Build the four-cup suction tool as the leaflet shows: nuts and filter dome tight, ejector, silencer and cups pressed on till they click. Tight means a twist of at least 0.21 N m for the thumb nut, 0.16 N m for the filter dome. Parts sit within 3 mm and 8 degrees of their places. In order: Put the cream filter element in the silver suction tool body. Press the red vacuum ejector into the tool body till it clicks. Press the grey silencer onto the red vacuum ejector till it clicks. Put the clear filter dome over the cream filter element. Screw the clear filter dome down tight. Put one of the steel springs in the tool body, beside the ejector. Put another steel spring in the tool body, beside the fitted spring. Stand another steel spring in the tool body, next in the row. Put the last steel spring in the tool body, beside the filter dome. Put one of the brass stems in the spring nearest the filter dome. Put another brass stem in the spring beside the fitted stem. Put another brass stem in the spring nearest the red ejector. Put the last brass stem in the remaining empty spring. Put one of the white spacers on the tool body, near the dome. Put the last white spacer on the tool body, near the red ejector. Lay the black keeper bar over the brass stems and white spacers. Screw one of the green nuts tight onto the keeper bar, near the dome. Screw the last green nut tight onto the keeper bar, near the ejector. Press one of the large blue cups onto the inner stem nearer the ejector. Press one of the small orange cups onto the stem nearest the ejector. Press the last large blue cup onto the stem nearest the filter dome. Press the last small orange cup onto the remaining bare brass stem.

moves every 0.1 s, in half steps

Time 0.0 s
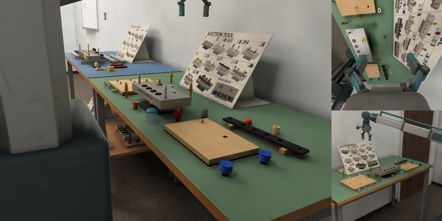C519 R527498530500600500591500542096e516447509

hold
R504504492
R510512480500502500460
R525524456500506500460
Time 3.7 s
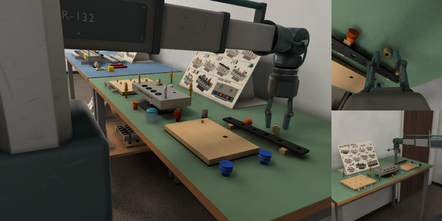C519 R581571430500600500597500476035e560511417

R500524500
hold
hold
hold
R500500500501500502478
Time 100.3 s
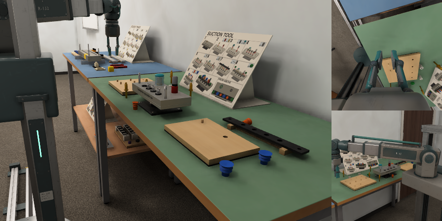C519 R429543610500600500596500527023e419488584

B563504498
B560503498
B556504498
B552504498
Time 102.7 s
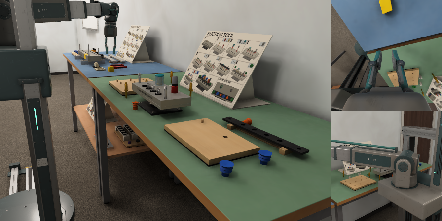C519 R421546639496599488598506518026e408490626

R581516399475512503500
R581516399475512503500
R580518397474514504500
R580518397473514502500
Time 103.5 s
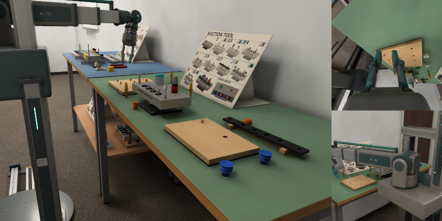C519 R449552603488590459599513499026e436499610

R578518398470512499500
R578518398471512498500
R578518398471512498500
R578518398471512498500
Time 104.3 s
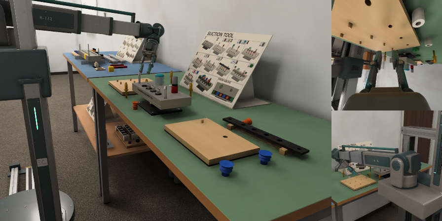C519 R477559567481573434598509481026e464514593

R573522396473508496500
R572524394473508496500
R568524396475506497500
R561524403478504498500
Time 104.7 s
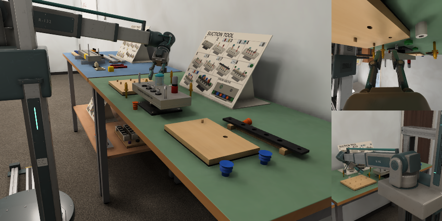C519 R489563548478562424597504475026e477523582

R548526414481504497500
R529522437486504497500
R514518458
R504510477
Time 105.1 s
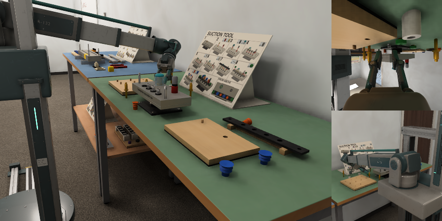C519 R494567537477556420596501473026e484530574

hold
hold
hold
R501502497
R501504491
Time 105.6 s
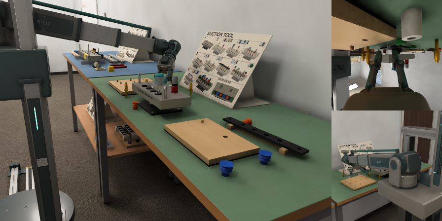C519 R494567536477556420596501473026e484530573

R500508483497500499500
R499510475
R498512468496500501500
R497514465
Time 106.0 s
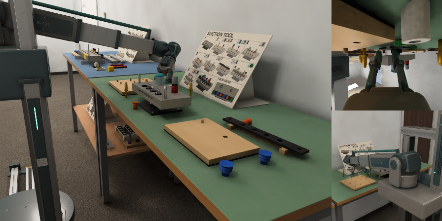C519 R494569533478555420596500473026e484532570

R494516464
R492516464
R492516464
R493514466
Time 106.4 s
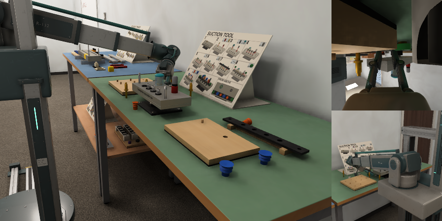C519 R493572525477554419596501473026e483535564

R493514471
R492512475
R495510481
R497506486
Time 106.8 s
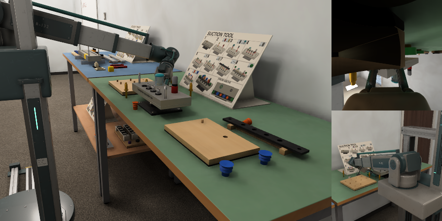C519 R491574521477554419596501473026e481536560

R497504493
R499502496
hold
R500500500500500500483
hold
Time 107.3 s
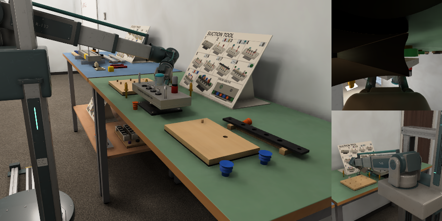C519 R491574520477554419596501473026e481537559

hold
hold
hold
hold
R501500502
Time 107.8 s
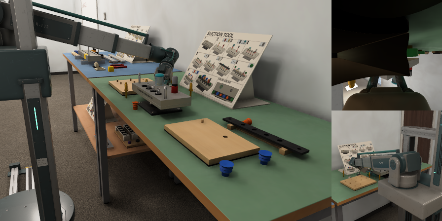C519 R491574520477554419596501473013e481537559

R500498506
R500496517502500499500
R498494529
R498494537504500499500
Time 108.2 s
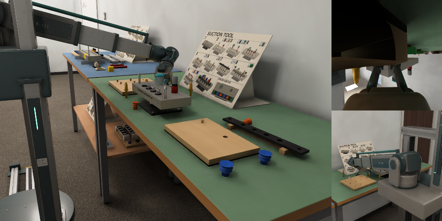C519 R491573524477555420596500473013e481536561

R499496541506500498500
R499498541506500498500
R498498539506500498500
R499498530
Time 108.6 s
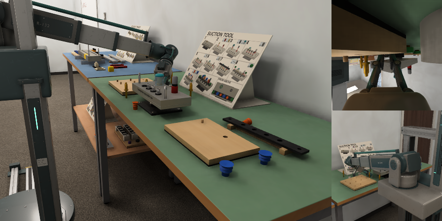C519 R491573531478558421596500473013e480534567

R498498522
R499500513502500499500
hold
hold
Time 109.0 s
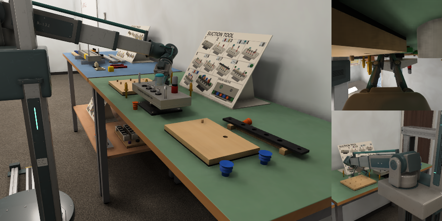C519 R491573533478559422596500473013e480534569

hold
R500502500
R500504500
hold
R500504500
hold
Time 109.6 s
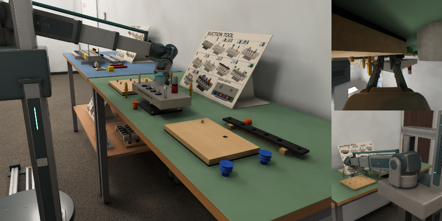C519 R491573533478559422596500473013e480534569

hold
hold
R500500500500500500513
hold
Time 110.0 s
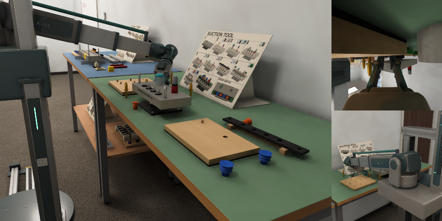C519 R491574533478559422596500473015e480534569

hold
hold
hold
R500488500501502497500
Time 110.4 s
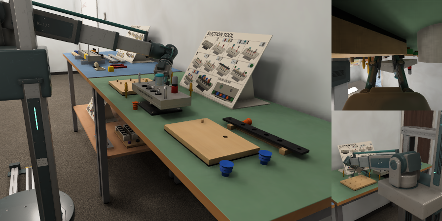C519 R491574533478559422596500473026e480534569

R500476500502506493500
R500458500506522472500
R501448502512538450500
R501440502518556431500
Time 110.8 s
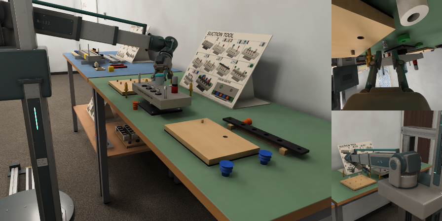C519 R491566533480567428590483459026e479526567

R500438500519568424500
R500438500522576425500
R500438500523582428500
R500440500526586434500
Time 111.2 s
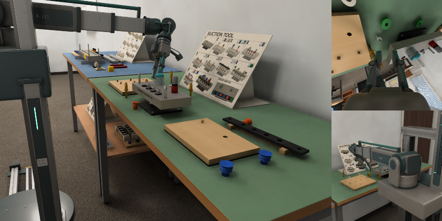C519 R491557534484582444554460426026e476508558

R499444496526586440500
R498452494524576452500
R497464493520566464500
R496488491519560471500
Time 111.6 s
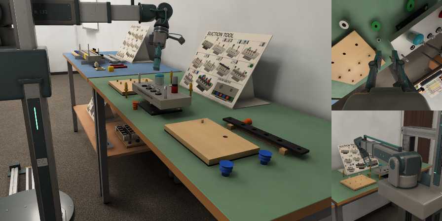C519 R490547533490593465496465406026e472495548

R497514488519560473500
R497540488526572473500
R496556491529586471500
R498562494533590474500
